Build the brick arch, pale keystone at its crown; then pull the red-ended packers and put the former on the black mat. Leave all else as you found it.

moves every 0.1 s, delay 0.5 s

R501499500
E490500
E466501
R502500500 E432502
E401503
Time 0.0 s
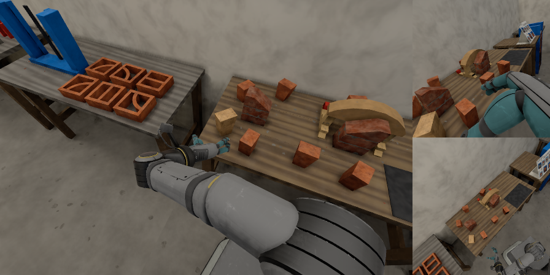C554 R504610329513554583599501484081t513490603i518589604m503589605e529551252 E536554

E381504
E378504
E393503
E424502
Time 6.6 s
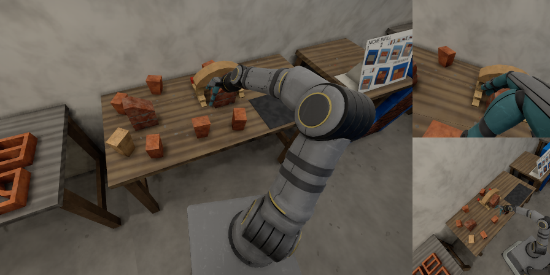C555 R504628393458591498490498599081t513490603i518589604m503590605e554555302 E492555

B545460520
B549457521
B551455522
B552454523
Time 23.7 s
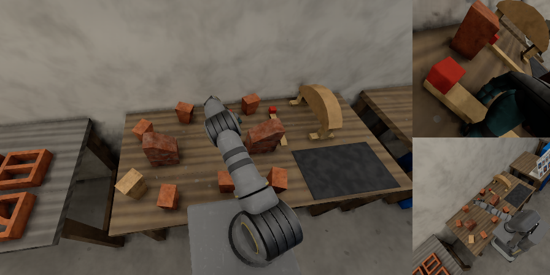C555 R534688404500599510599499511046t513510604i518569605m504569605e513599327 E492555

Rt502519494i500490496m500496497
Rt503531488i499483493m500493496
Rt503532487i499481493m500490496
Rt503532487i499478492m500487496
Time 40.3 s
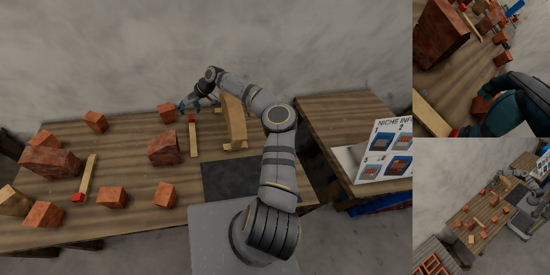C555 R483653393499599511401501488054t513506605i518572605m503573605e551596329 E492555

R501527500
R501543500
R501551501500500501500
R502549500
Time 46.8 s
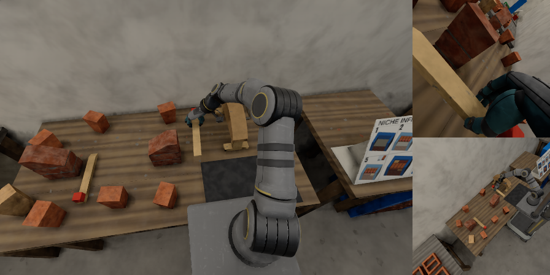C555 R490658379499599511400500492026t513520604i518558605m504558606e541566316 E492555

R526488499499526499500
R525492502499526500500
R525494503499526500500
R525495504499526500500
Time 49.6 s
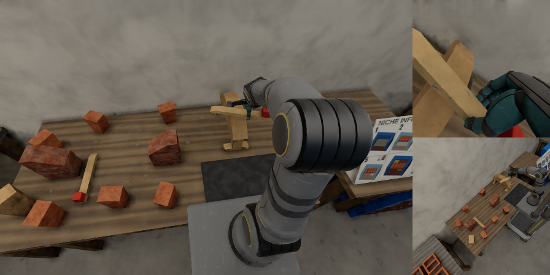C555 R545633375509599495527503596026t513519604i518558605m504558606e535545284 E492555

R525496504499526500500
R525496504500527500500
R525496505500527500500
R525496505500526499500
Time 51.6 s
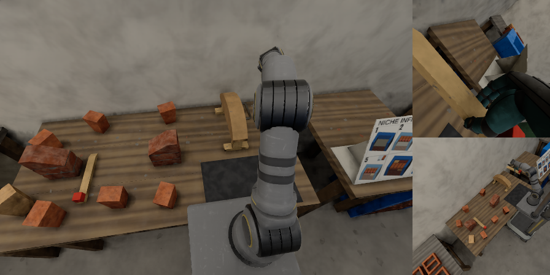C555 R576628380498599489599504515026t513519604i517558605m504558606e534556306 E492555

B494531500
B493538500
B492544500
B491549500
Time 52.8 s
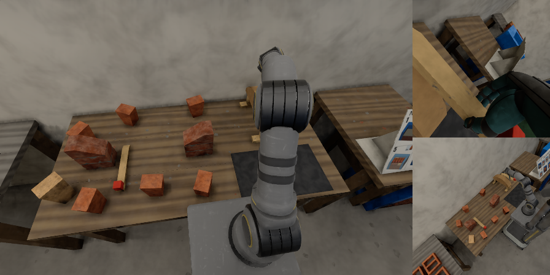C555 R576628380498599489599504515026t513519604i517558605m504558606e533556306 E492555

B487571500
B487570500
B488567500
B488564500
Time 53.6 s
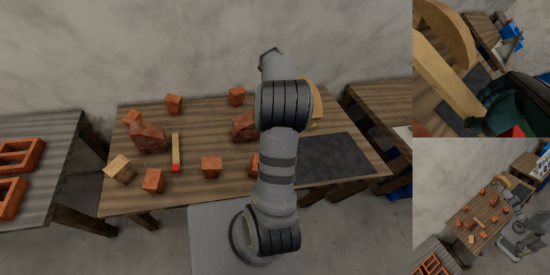C555 R576628380498599489599504515026t513519604i517558605m504558606e537556307 E492555

B493541500
B494535500
B495528500
B496521500
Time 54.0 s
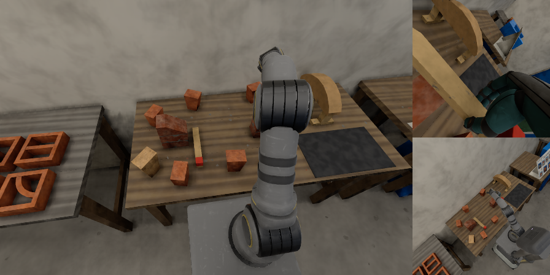C555 R576628380498599489599504515026t513519604i517558605m504558606e534556306 E492555

B497514500
B499507500
hold
hold
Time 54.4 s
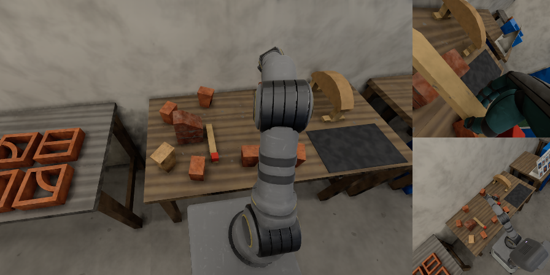C555 R576628380498599489599504515026t513519604i517558605m504558606e534556306 E492555

hold
hold
R500512500
R500526500
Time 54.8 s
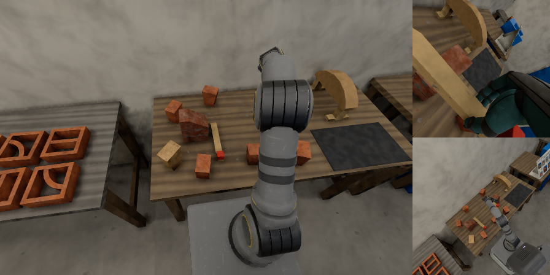C555 R576628380498599489599504515026t513519604i517558605m504558606e534556306 E492555

R500543500
R500554500
R500562500
R500565500
R500566500
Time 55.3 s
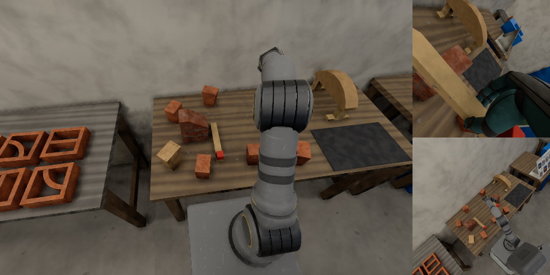C555 R576630380498599489599504515026t513519604i517558605m504558606e533557307 E492555

R501566499
R501564499
R500561500501500500500
R500551500
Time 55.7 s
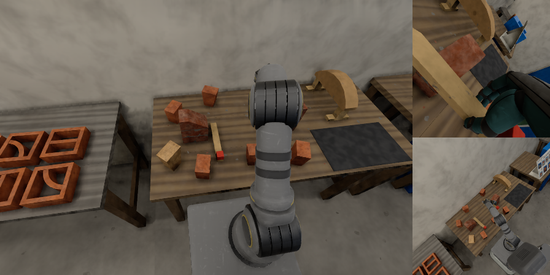C555 R576647380498599488599504515026t513519604i517558605m504558606e532563314 E492555

R500539500
R500523499
R500511499
hold
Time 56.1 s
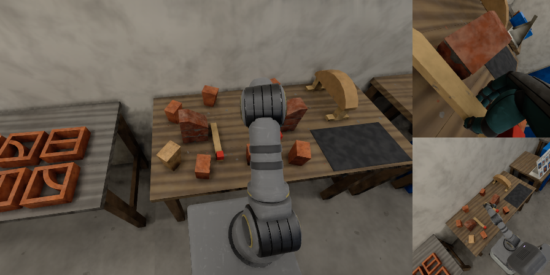C555 R576669380498599488599504515026t513519604i517558605m504558606e531573322 E492555

R501501500
hold
hold
R501503497503499498500
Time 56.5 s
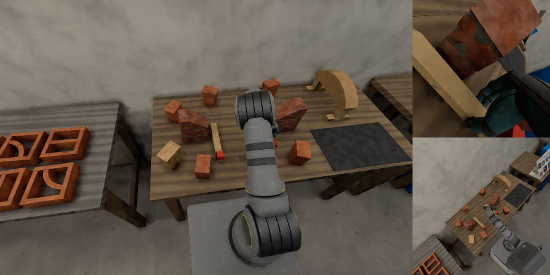C555 R576681380498599489599504515026t513519604i517558605m504558606e530580325 E492555

R501507495505499497500
R501512494505498497500t503533486i500479492
R501513495504499498500
R501513497
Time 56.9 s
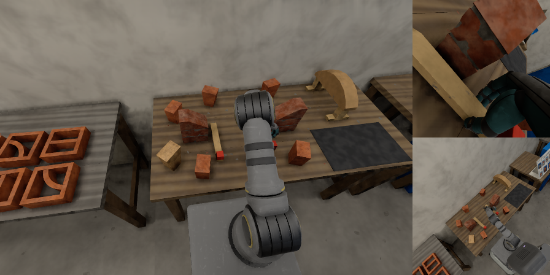C555 R576682380498599489599504515026t513519604i517558605m504558606e530580326 E492555

R501511498501500499500
hold
R500503500
R500501500
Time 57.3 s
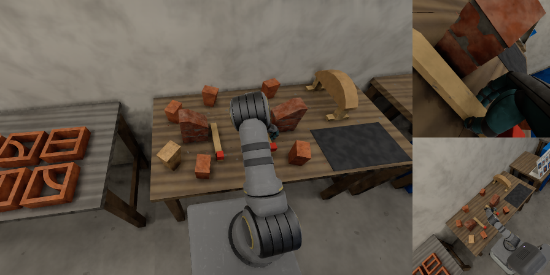C555 R576685379501600494599500516026t513519604i518558605m504558606e527581326 E492555

hold
hold
R500502500t501518495i499489497m499493497
Rt500499500i500499500m500499500
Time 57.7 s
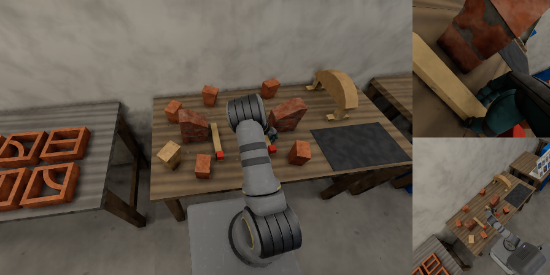C555 R576688378502600495599499516026t512519604i519557605m504558606e526583326 E492555

Ri500501500m500501500
R500501500t500499500i500502500m501502500
Rt500499500i500502500m500502500
R500496500t500498500i500503500m500503500
R500485500500498500500t500493500i500508500m500507500
R500471501500496500500t501489500i500512500m500512500e504476489
R500457501499488499500t501486500i499516500m500516500
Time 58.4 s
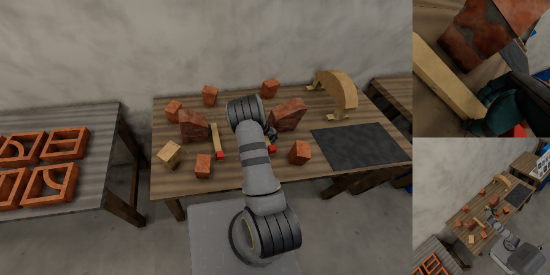C555 R576688378502600495599499516030t512517605i519559606m504560606e526584327 E492555

R500448501498479498500t500484500i499517500m500518500
R500445500497471497500t500484499i499515499m500516499
R500446500497467497500
R500448499497465497500i500504499
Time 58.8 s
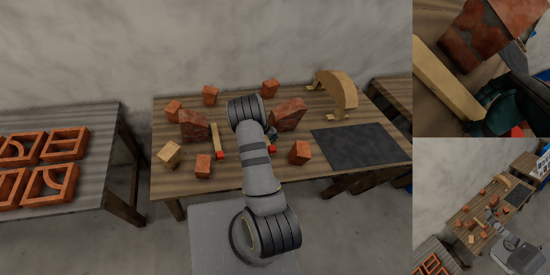C555 R576684378502600495598499518043t512511605i519567606m504567606e526580325 E492555

R499449500497465497500
R500449499497465496500i500501500
R500450499497464496500
R499451499498464496500
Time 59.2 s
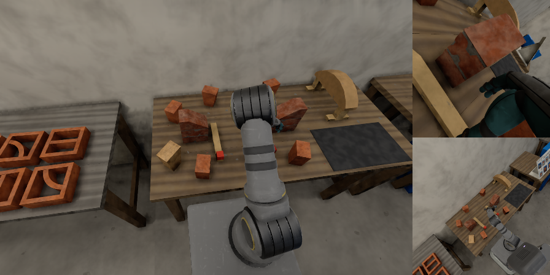C555 R576667379506600494590497544081t513493604i518586605m504586605e527567316 E492555

R498452500498464496500
R496457502499464496500
R493463503499464496500
R488470505500464495500
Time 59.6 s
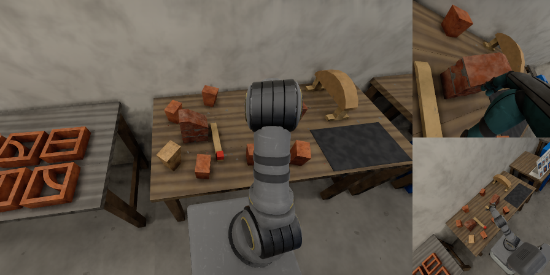C555 R576653378512599494569496573081t513491604i518588605m504587605e530557307 E492555

R484477507501464495500
R480484509501464495500
R478490510501464496500
R476494511501464496500
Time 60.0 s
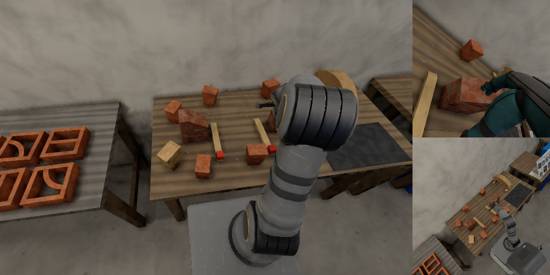C555 R575638379518598498534496594081t513491604i518587605m504588605e540549294 E492555

R474497512502464497500
R473498513502464497500
R472499512503464497500
R473499512503464497500
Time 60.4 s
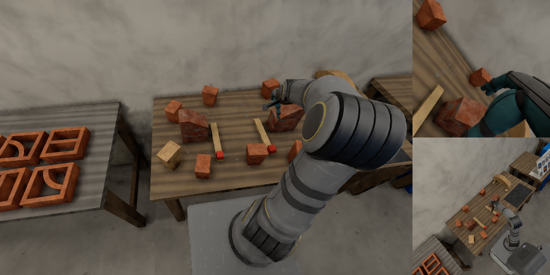C555 R569631381524597507489495599081t513491604i518587605m504588605e550547285 E492555

R473499512504464497500
R474500512503464498500
R474500512503464498500
R474501512503464498500
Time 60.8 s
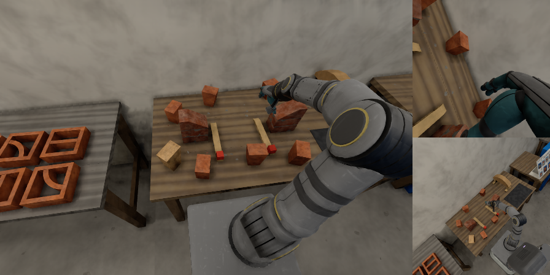C555 R560630385523596518451495587081t513491604i518587605m504588605e561551285 E492555

R473501512504464498500e525535523
R473501512504464498500
R474501512504464498500
R475501512504465498500
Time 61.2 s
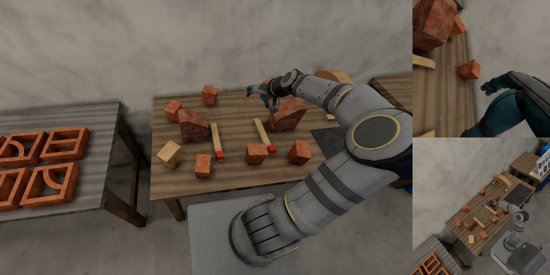C555 R551630389516594530420495560081t513491604i518587605m504588605e573559289 E492555

R476501511504467498500
R479501510503472498500
R484501507503478499500
R490501505
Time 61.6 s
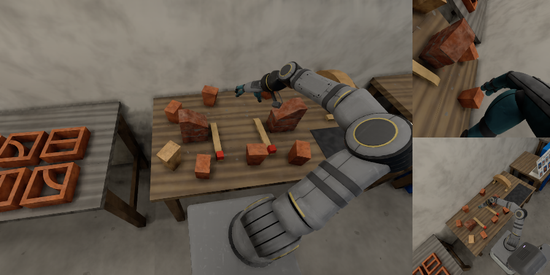C555 R543630393506593537404495528081t513491604i518587605m504588605e579567295 E492555

R495500502501494500500
hold
hold
hold
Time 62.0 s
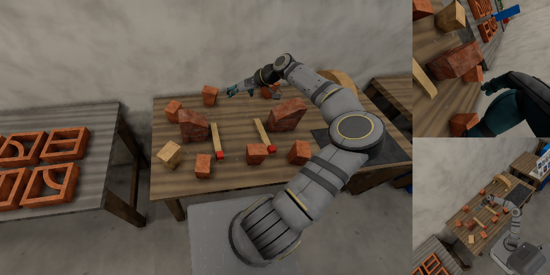C555 R536630396494591541400497492081t513491604i518587605m504588605e579577305 E492555

hold
B501497500
B502490500
B503482500
B504475500
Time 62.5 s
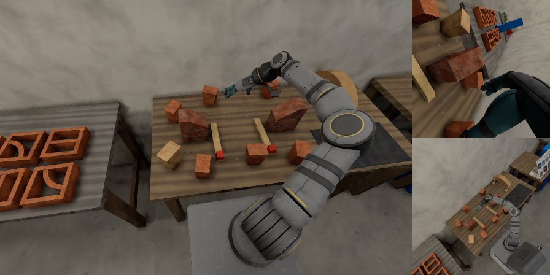C555 R534630397491591541401497484081t513491604i518587605m504588605e578580308 E492555

B506469500
B507463500
B508456500
B509450500
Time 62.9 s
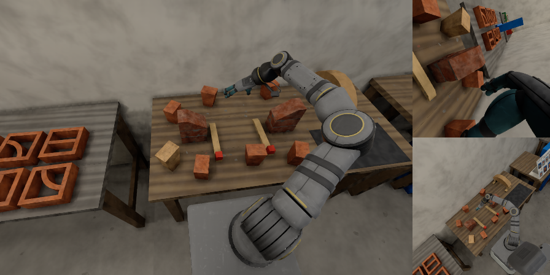C555 R534630397491591541401498484081t513491604i518587605m504588605e579580308 E492555

B510445500
B510441500
B511438500
B512434500
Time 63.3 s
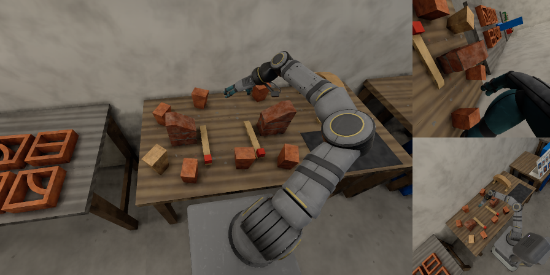C555 R534630397491591541401498484081t513491604i518587605m504588605e576580308 E492555

B513431500
B513430500
B513429500
B512429500
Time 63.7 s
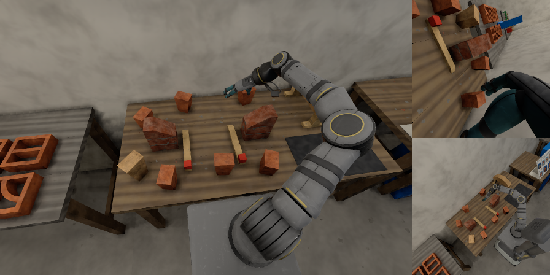C555 R534630397491591541401497484081t513491604i518587605m504588605e578580308 E492555

B512429500
B513431500
B513433500
B511436500
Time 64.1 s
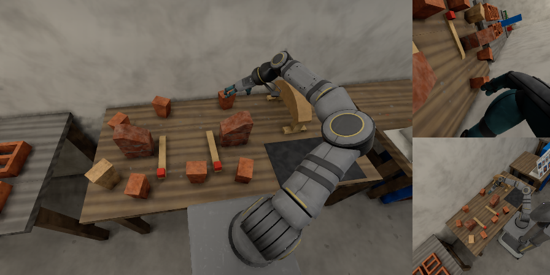C555 R534630397491591541401497484081t513491604i518587605m504588605e578580308 E492555

B510439500
B510443500
B510447500
B509453500
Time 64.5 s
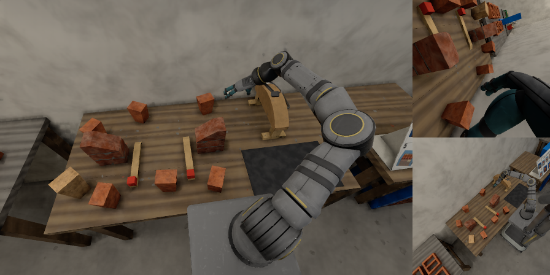C555 R533630397491591541401497484081t513491604i518587605m504588605e578580308 E492555

B507459500
B506465500
B505472500
B504479500
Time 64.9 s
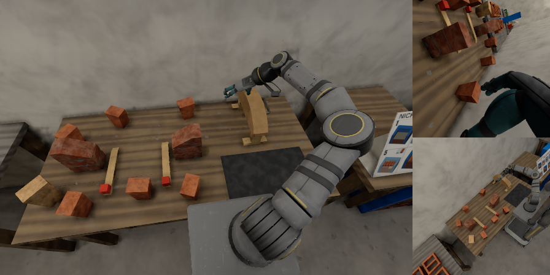C555 R533630397491591541401497484081t513491604i518587605m504588605e578580308 E492555

B503486500
B501493500
hold
hold
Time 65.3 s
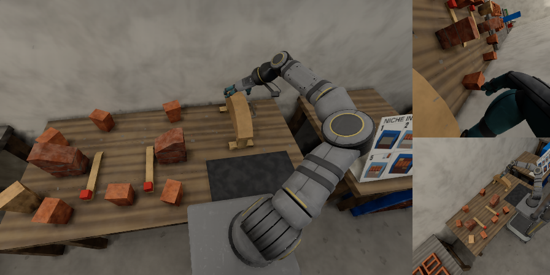C555 R533630397491591541401497484081t513491604i518587605m504588605e577580308 E492555

hold
hold
R500505501
R500510502
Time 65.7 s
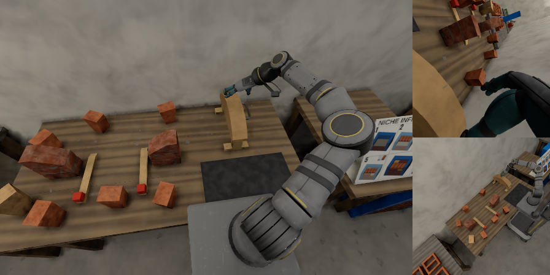C555 R533630397491591541401497484081t513491604i518587605m504588605e578580308 E492555

R500513502
R500513502
R500509502
hold
hold
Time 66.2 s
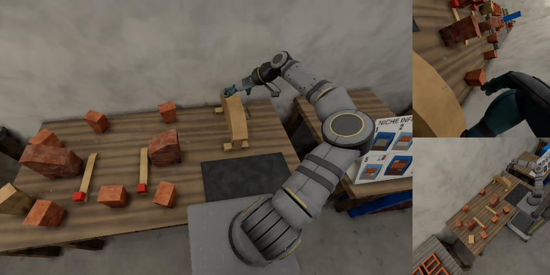C555 R534631397491591541401497484081t513491604i518587605m504588605e578580309 E492555

hold
hold
R500509501
R499518503
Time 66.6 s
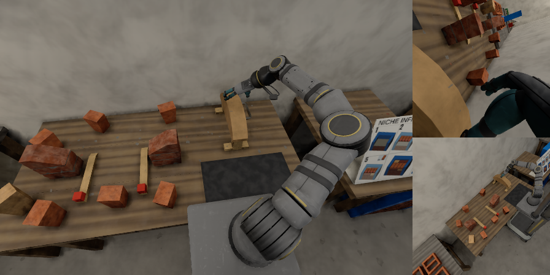C555 R533635398491591541401497484081t513491604i518587605m504588605e578582309 E492555

R499527504
R499530505
R499528504
R499524503
R500516502
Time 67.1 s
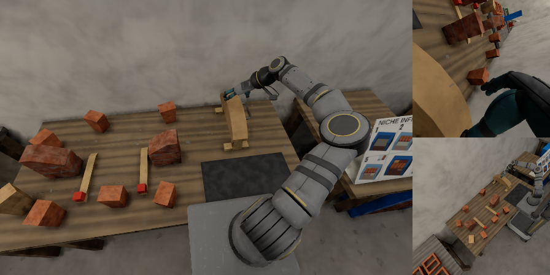C555 R534635398491591541401497484081t513491604i518587605m504588605e578582310 E492555

hold
hold
hold
hold
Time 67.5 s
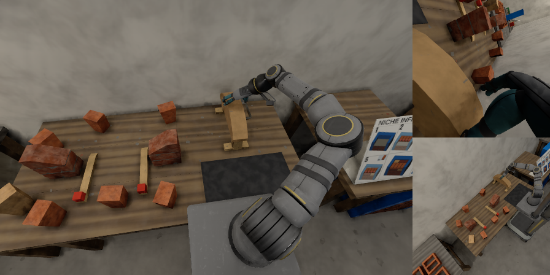C555 R533645399491591541401497484081t513491604i518587605m504588605e578586312 E492555

Rt500508501i500495501m499493501
Rt500514501i500489501m499488501
Rt500514500i500489500m500487500
Rt500510500i500490500m500489500
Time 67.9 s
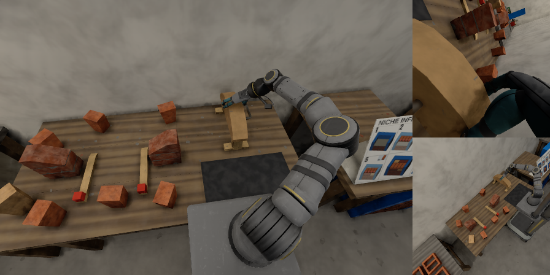C555 R533649400491591541401497484081t513491604i518587605m504588605e578588313 E492555

Rt500504500i500500501m500499499
Rt500518500i500492501m500495499
Rt501532497i500483500m500491499
Rt502535496i500478499m500488499
Rt502536495i499478499m500486499
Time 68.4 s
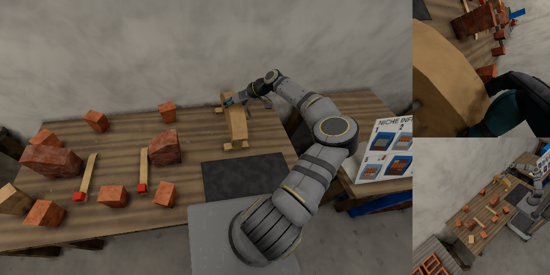C555 R533649400491591541401497484065t513501605i517578606m503578606e578588313 E492555

Rt502536494i499478498
hold
R500499500500500500500
hold
hold
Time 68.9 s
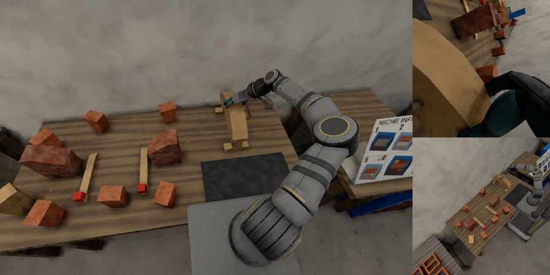C555 R533649400491591541401497484062t513502605i518577606m503577605e578588313 E492555

R499489500500501500500
R498478499500503500500
R494468498500509500500
R490462495500515500500
R486460493500521500500
R483463492500524501500
R482466492500526501500
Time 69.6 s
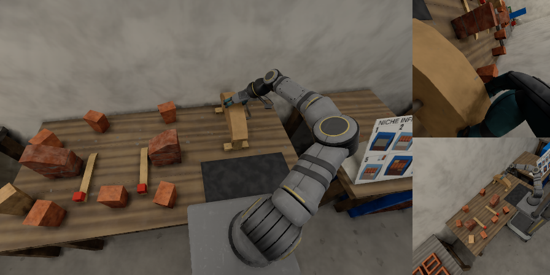C555 R533648400492591541401498484062t513502605i517577606m503577605e578588313 E492555

R481469492501526501500
R482469493501527500500
R481469493500527500500t499536494i500478499
R482469493500527500500
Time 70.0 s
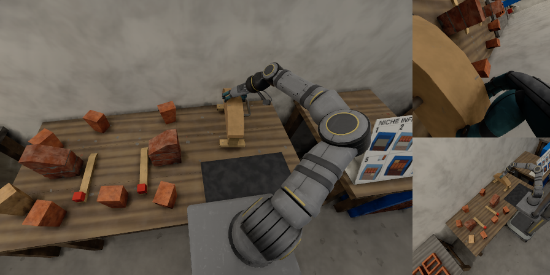C555 R530637399499591542400498502062t515503605i517577606m503577605e576575306 E492555

R482469493500526500500
R482469493500526500500
R482469494500527500500
R481468494501527500500t498536494
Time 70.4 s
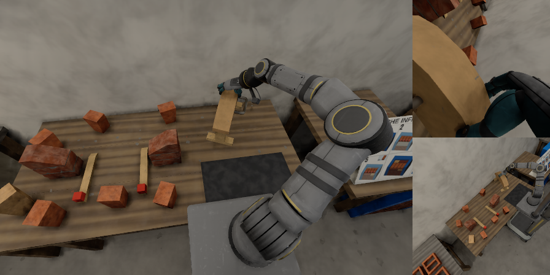C555 R524627396511591541405498531062t515503605i517577606m503577605e567561299 E492555

R482467494501527500500
R482466494501527500500
R483466494501527500500
R483467495501527500500
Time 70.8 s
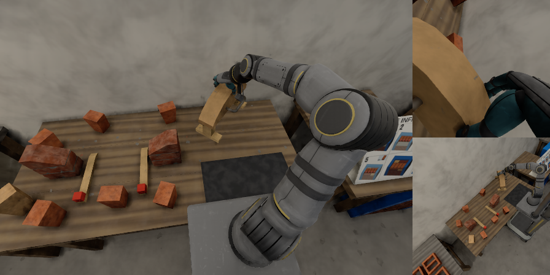C555 R520620395522591536416498555062t515502605i518577606m503577605e555552294 E492555

R483467495501528500500
R483468495501527500500
R484470495501526500500
R487474496501522500500
